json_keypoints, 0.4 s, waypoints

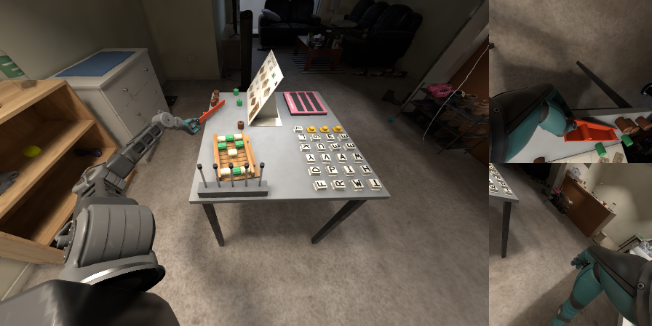R 433 -365 162, 0 0 -100, 100 0 0, 96, tips 15 -12 123, 21 106 124, 4 106 125, -13 107 122. L 326 882 24, 92 40 0, 0 0 100, 0, tips 15 -40 124, 17 -53 125, 6 -44 64, -10 -42 56. Base. Head 63 49. Camera 195 70 557, 30 59 -75, 89 -45 0
{"right": {"points": [432.8, -365.3, 282.4, 374.8, -365.3, 162.4, 490.8, -365.2, 162.4], "thumb": [14.9, -12.0, 123.1], "index": [21.1, 105.6, 124.2], "middle": [3.9, 106.2, 125.3], "ring": [-12.5, 106.7, 121.6]}, "left": {"points": [215.5, 834.4, 24.0, 325.7, 882.0, 33.7, 325.6, 882.0, 13.7], "thumb": [14.7, -40.1, 123.6], "index": [16.9, -53.2, 124.7], "middle": [6.3, -44.0, 63.8], "ring": [-9.8, -42.0, 56.2]}, "base": [0.0, 0.0, 0.000], "head": [1.100, 0.850]}

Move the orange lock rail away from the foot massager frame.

{"right": {"points": [433.4, -365.6, 282.3, 375.4, -365.5, 162.3, 491.4, -365.5, 162.3]}, "left": {"points": [220.5, 828.8, 62.8, 330.8, 876.3, 72.9, 330.7, 876.4, 52.9], "thumb": [20.0, -75.1, 104.0], "index": [23.4, -20.8, 103.9], "middle": [6.3, -43.9, 64.2], "ring": [-10.3, -43.1, 55.7]}, "head": [1.098, 0.851]}
